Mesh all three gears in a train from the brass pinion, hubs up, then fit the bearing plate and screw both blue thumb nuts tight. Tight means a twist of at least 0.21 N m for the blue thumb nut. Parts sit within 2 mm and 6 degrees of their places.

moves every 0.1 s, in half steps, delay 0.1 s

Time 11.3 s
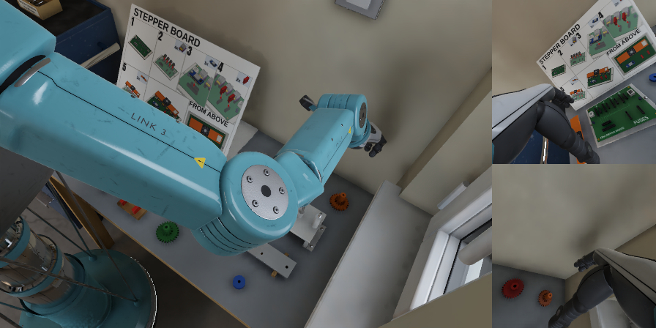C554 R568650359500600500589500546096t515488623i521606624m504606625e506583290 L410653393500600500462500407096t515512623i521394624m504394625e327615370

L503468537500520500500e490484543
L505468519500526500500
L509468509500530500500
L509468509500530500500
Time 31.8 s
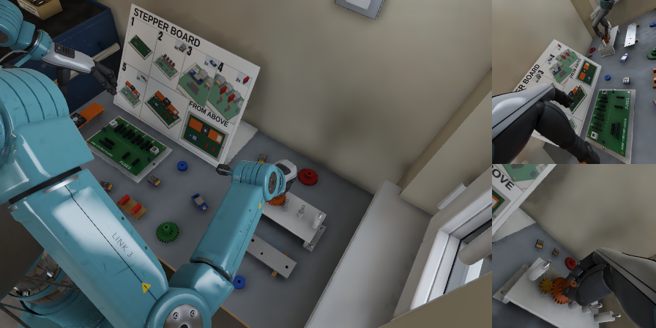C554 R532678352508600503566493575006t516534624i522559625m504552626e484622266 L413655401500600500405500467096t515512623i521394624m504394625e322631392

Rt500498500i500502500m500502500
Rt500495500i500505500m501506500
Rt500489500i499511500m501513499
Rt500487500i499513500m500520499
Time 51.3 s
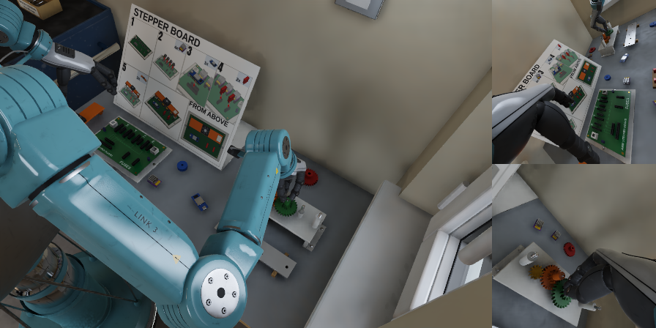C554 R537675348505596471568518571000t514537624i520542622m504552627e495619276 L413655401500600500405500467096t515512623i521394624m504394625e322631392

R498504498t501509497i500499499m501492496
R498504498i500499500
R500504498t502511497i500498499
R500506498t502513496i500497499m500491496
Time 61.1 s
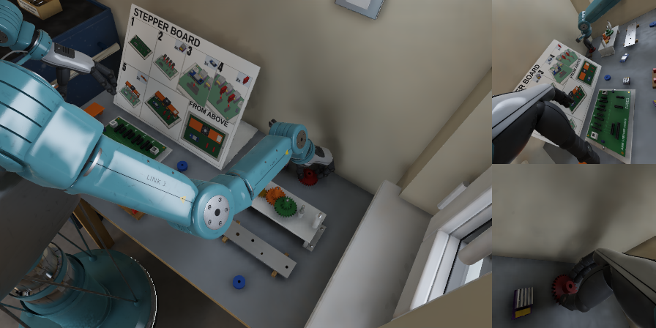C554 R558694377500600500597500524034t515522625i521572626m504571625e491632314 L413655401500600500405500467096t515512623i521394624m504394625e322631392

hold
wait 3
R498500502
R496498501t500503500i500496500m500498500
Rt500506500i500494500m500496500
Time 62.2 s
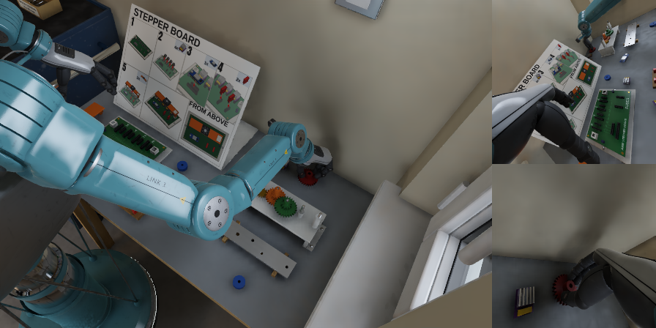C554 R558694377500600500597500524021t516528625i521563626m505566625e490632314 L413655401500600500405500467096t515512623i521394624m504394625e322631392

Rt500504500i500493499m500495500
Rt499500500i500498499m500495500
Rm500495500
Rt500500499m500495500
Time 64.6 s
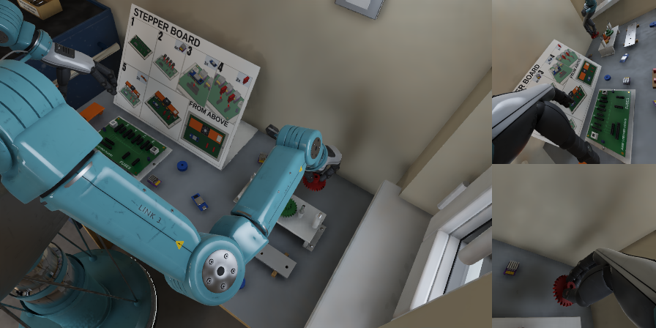C554 R555671359500600501586500551011t514532625i522558625m504559625e495623282 L413655401500600500405500467096t515512623i521394624m504394625e322631392

R492472454498484500500
R491476452498482500500
R492480456500484500500
R493484463500488502500
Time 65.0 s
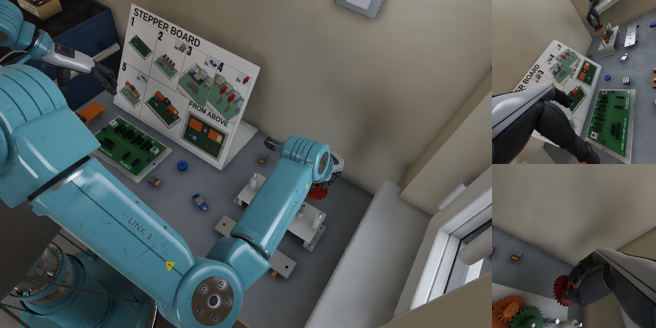C554 R553666349501600500579499561011t515532625i522558625m504559625e493618272 L413655401500600500405500467096t515512623i521394624m504394625e322631392

R494490473500492502500
R495494481500494500500
R497498490
hold
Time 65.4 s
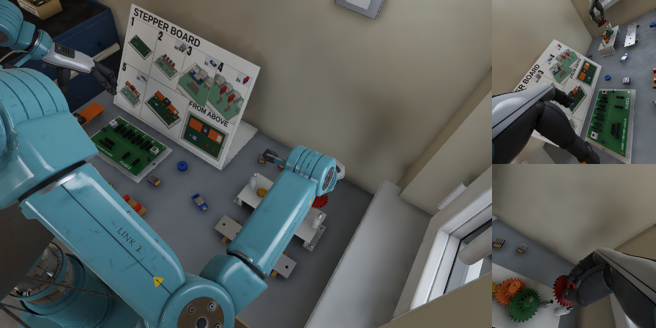C554 R552664344501600500575499566011t515532625i522558625m504559625e491617268 L413655401500600500405500467096t515512623i521394624m504394625e322631392

hold
R500500500
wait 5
R496502499
R492502499500500498500
R488504496
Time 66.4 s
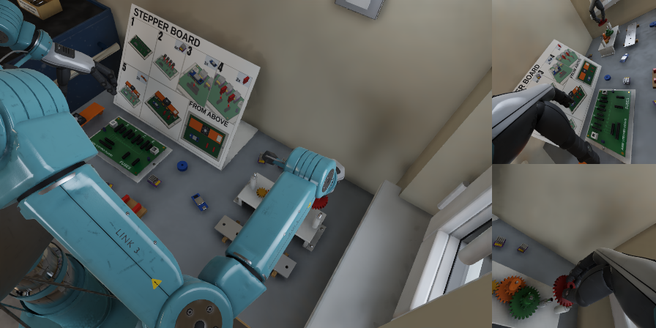C554 R551664343501600500575499566011t515532625i522558625m504559625e491617268 L413655401500600500405500467096t515512623i521394624m504394625e322631392

R488504496502500498500
R490504497503500496500
R490504497
R490506497500500498500
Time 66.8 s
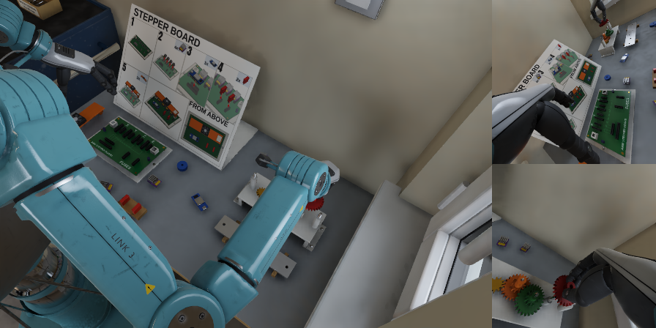C554 R549665343503600501575497566011t515532625i522558625m504559625e488619266 L413655401500600500405500467096t515512623i521394624m504394625e322631392

R490506497500500498500
R490506497
R490506497502500498500
R492508497
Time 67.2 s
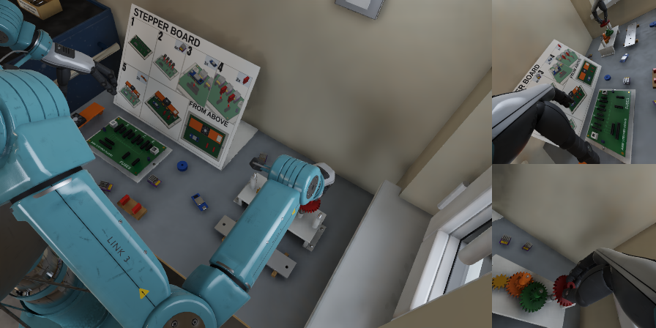C554 R547666342504600502575496566011t515532625i522558625m504559625e486620265 L413655401500600500405500467096t515512623i521394624m504394625e322631392

R496508497500500498500e497500495
R498506500
R500506502
R500506502
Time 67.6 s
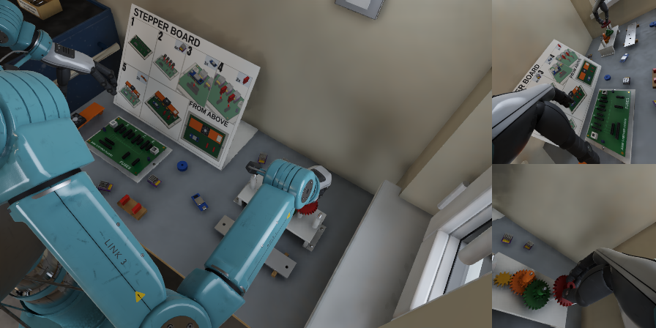C554 R546667342505600502575495566011t515532625i522558625m504559625e485620264 L413655401500600500405500467096t515512623i521394624m504394625e322631392

R500506500
R500506500
R500506500
R500506500
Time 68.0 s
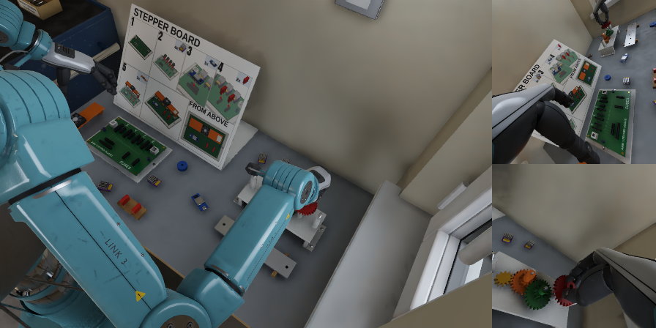C554 R546669342505600502575495566011t515532625i522558625m504559625e485620265 L413655401500600500405500467096t515512623i521394624m504394625e322631392

hold
R500504500
R500506498
R500508498i499491497
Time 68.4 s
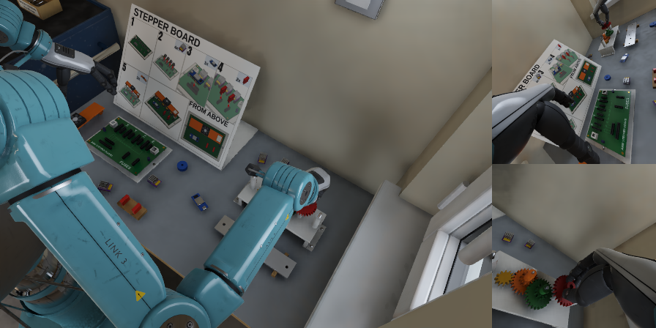C554 R546669342505600502575494566011t515532625i522558625m504559625e485621265 L413655401500600500405500467096t515512623i521394624m504394625e322631392

R500500500t502513496m500496498
Rt502514496i499490496
hold
hold
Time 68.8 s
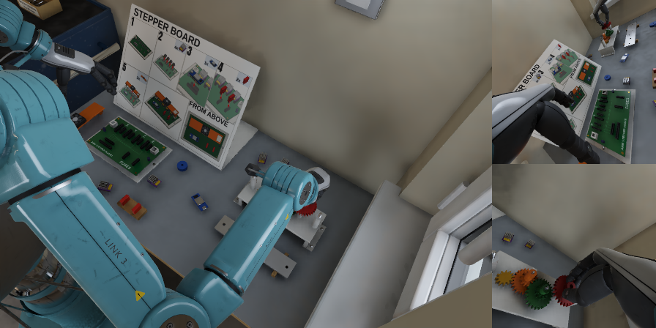C554 R546669342505600502575495566011t515532625i522558625m504558625e485621265 L413655401500600500405500467096t515512623i521394624m504394625e322631392

hold
hold
R500500498t501511497i499492497
hold
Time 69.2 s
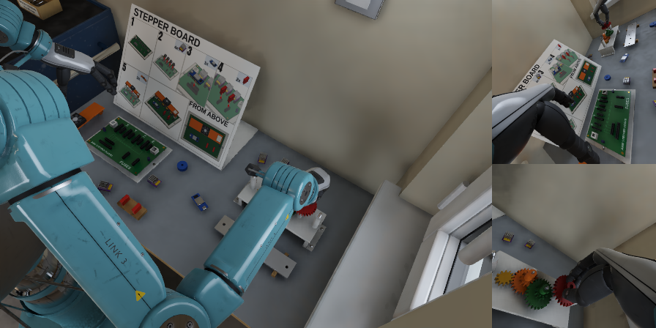C554 R546669342505600502575495566011t515532625i522557625m504558625e485621265 L413655401500600500405500467096t515512623i521394624m504394625e322631392

R498500498
hold
R500500498
hold
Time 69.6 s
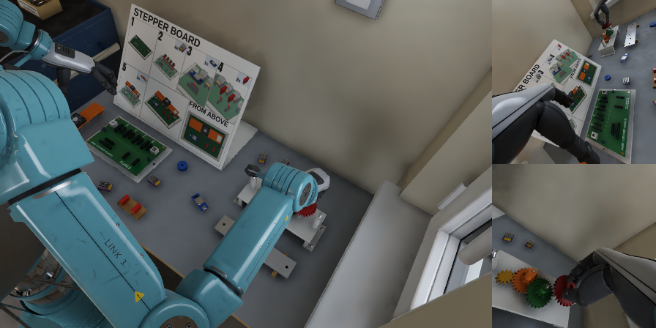C554 R546669341505600502575495566011t515532625i522557625m504558625e484621264 L413655401500600500405500467096t515512623i521394624m504394625e322631392

hold
R500502500
R500504500
R500504500
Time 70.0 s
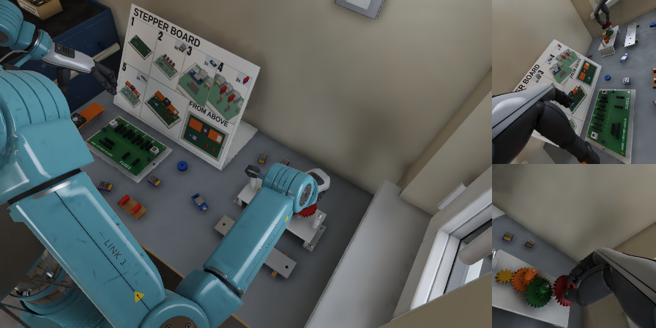C554 R546670341505600502575495566011t515532625i522557625m504558625e484621265 L413655401500600500405500467096t515512623i521394624m504394625e322631392

R500504500
R500504500
R500506498
R500506498
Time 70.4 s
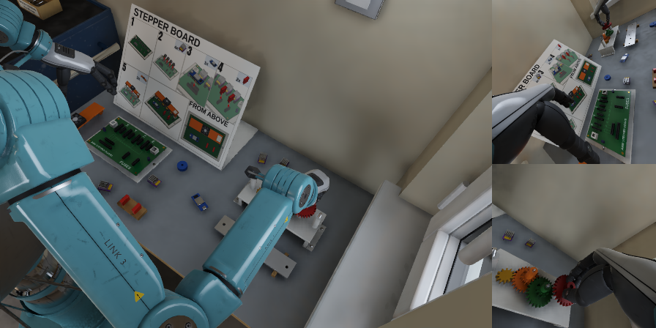C554 R546671341505600502575495566011t515532625i522557625m504558625e484621265 L413655401500600500405500467096t515512623i521394624m504394625e322631392

R498506500
R498508500
R500508500
R500510498
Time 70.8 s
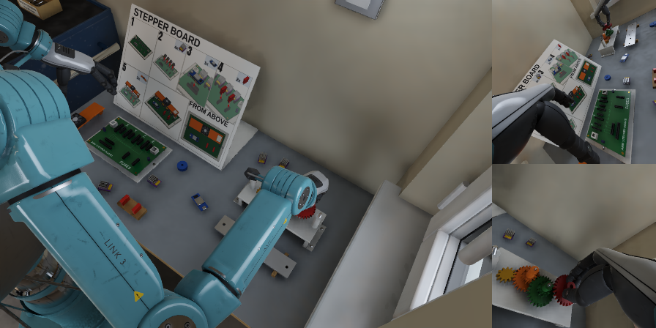C554 R546672341505600502575494566011t515532625i522557625m504558625e484621265 L413655401500600500405500467096t515512623i521394624m504394625e322631392

R500510498t501512497i499491497
R498508498
R498508498t501513496i499490496
R500508498t501514495i498488495m501495498
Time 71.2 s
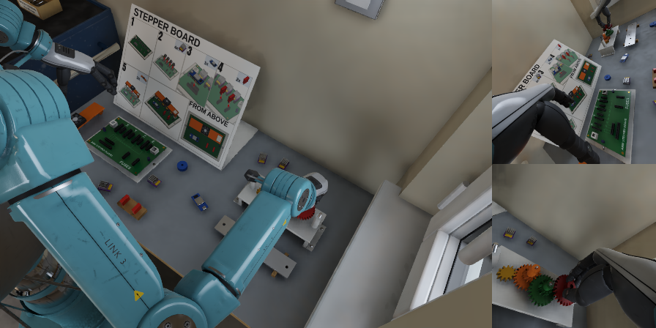C554 R546674341505600502575494566011t515533625i522558625m504559625e483622265 L413655401500600500405500467096t515512623i521394624m504394625e322631392

R500508498t502514495
R500506498
R500508498
R500500498
hold
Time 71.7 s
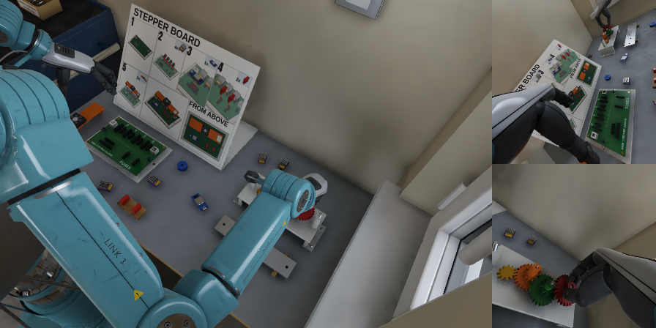C554 R546674341505600502575494566011t514533624i520558625m504559625e483622265 L413655401500600500405500467096t515512623i521394624m504394625e322631392

hold
hold
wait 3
R500502498500498500500
R500502498500496500500
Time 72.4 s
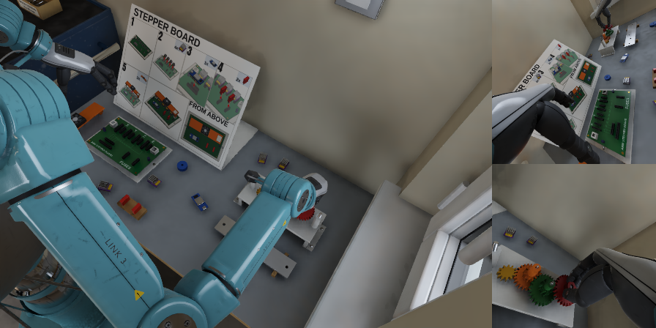C554 R546674341505600502575495566011t515533624i520558625m505559625e483622265 L413655401500600500405500467096t515512623i521394624m504394625e322631392

R500502498500496500500
R500502498500496500500
R498504498500496500500
R500502498500496500500
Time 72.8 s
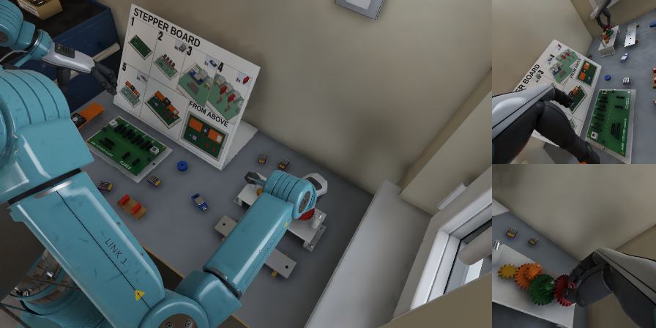C554 R546674341505600503573494568011t515533624i520558625m505559625e484621265 L413655401500600500405500467096t515512623i521394624m504394625e322631392

hold
hold
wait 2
R500504498500502500500t500514496i500488496
R500502498500504500500
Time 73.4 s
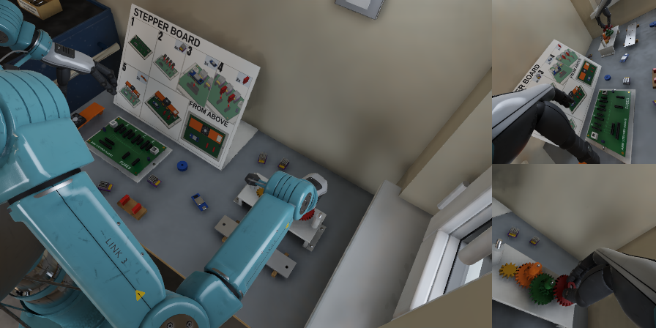C554 R546674341505600503572494569011t515533624i521558625m505559625e484621265 L413655401500600500405500467096t515512623i521394624m504394625e322631392

R500502498500506500500
hold
R500502500500504500500
R500502500500506500500
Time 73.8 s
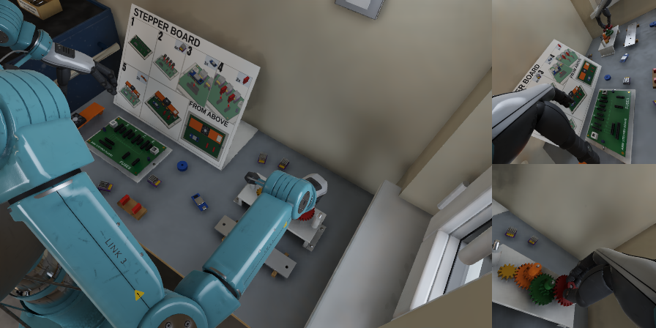C554 R546674341505600503575494566011t514533624i521557625m505559625e483622265 L413655401500600500405500467096t515512623i521394624m504394625e322631392

R500500498500506500500
R500500498
R500502498
hold
